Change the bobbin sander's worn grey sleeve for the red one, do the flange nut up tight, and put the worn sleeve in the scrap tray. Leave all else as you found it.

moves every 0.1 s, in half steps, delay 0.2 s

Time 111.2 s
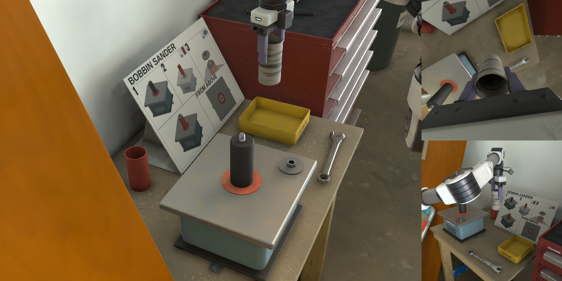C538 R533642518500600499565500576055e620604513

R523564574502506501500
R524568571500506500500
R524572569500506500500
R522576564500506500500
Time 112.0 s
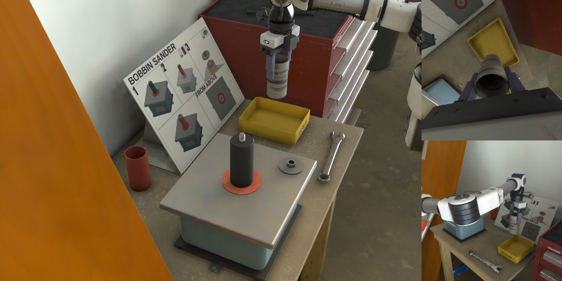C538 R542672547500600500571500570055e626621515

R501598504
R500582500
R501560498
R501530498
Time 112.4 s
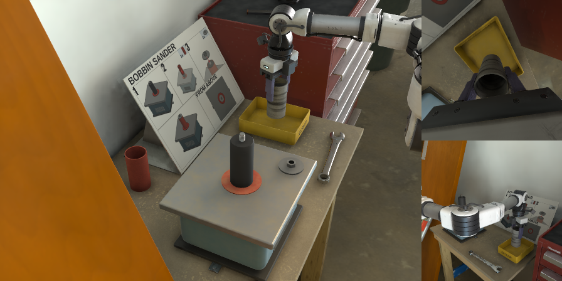C538 R543693549500600500572500569055e627631515

R500510500
hold
hold
R501502498
R503504499
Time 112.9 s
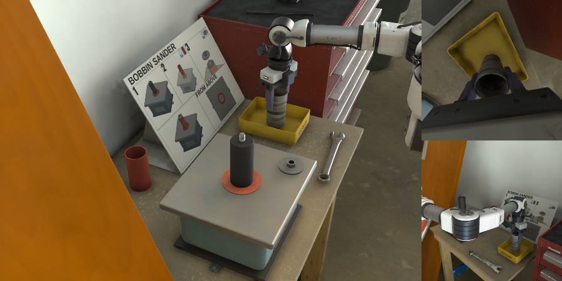C538 R543699549500600500572500569055e627635515

R502506501
R502508501
R500510500
R502510501
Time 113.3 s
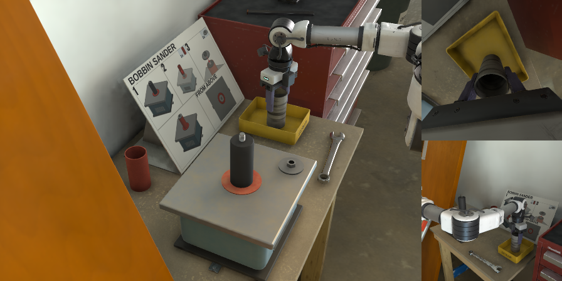C538 R543700549500600500572500569055e627635515

R502506501
R502504501
hold
hold
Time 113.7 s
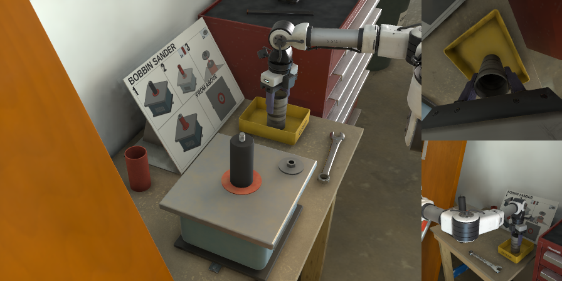C538 R543701549500600500572500569055e627636515

R500504500
R500506500
R500508500
hold
hold
R500504500
R500504500500500500528
R500502500
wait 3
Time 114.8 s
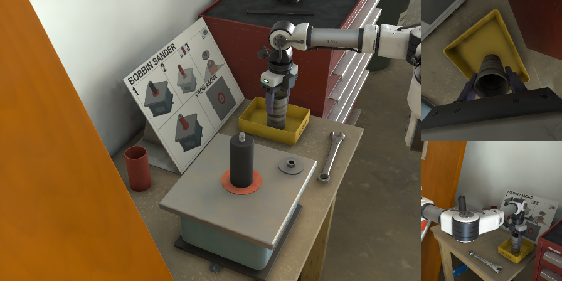C538 R543701549500600500572500569065e627636515

hold
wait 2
R498480499
R498454499
R500426500
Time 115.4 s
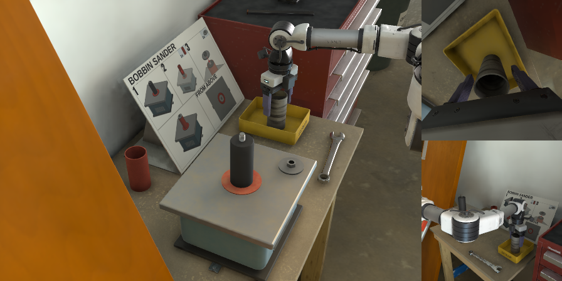C538 R543702549500600500572500569083e627636515

R497410497
R485410482498504499500
R467418466498508499500
R449434450500512500500
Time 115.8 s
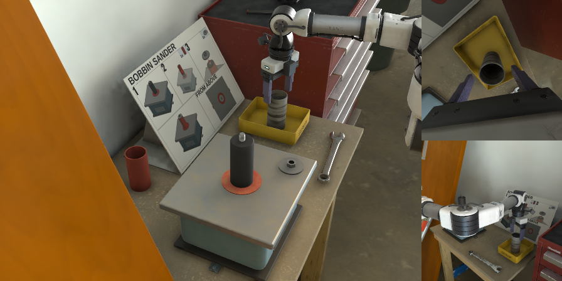C538 R543688549500600500572500569083e627629515

R439448441500516500500
R430466436500518500500
R424478434500518500500
R423488433500518500500
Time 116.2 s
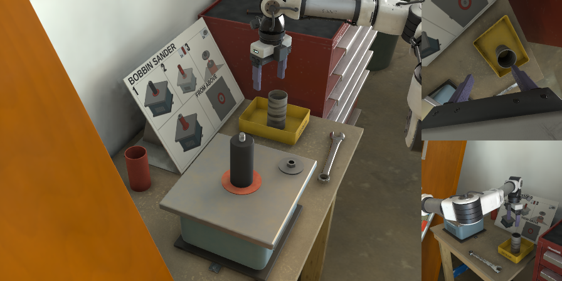C538 R534674540500600500578500563083e621621516

R424490434500520500500
R424490436498520499500
R422490435498520499500
R422492435500520500500
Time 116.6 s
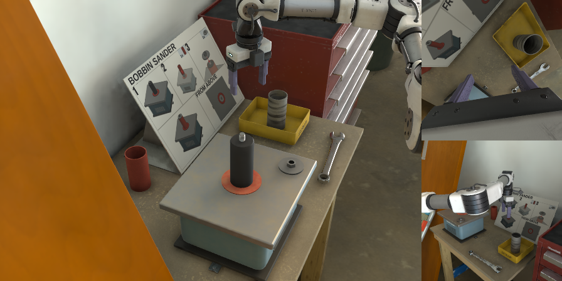C538 R518670526500600501586500552083e608618518

R422494435499518502500
R422498435499518502500
R422500435500518500500
R419502437500518500500
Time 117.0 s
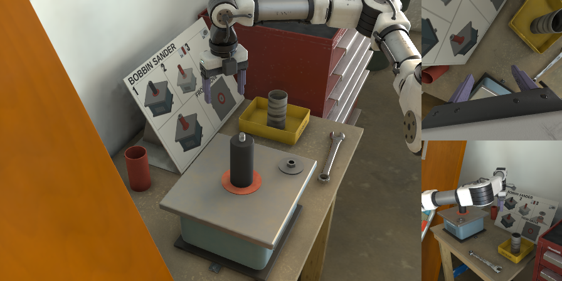C538 R502668513500600500592500539083e592616517

R418504440500516500500
R418504442499516502500
R415504444501516503500
R414508447501514503500
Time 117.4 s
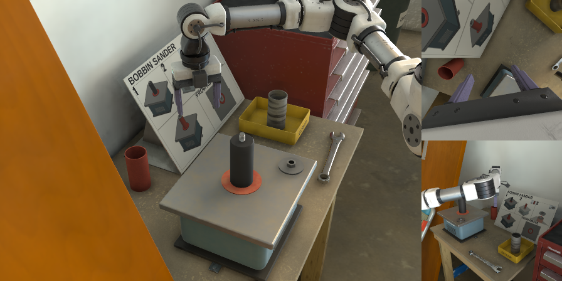C538 R485669500501600500596499527083e574615513

R414514454500512500500
R413522464500510500500
R412532474500508500500
R415546490501506503500
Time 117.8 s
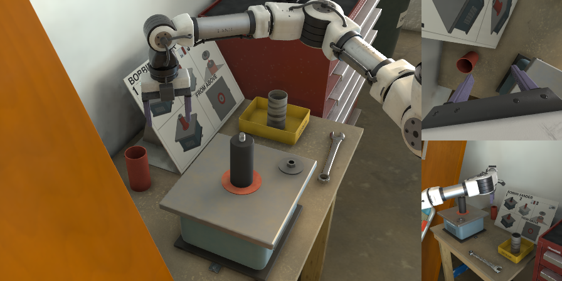C538 R467670489500600500599500517083e556616505

R425558499501504503500
R451560503
R474550502
R492528504
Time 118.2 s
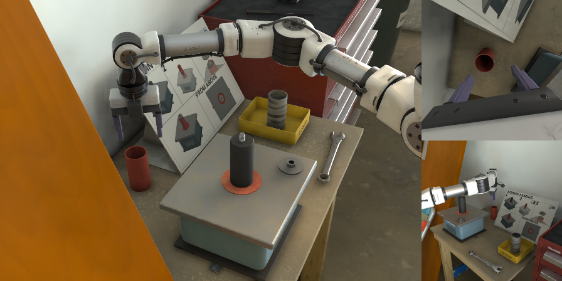C538 R450679485500600500599500512083e540622494

hold
hold
R500500500500500500500
hold
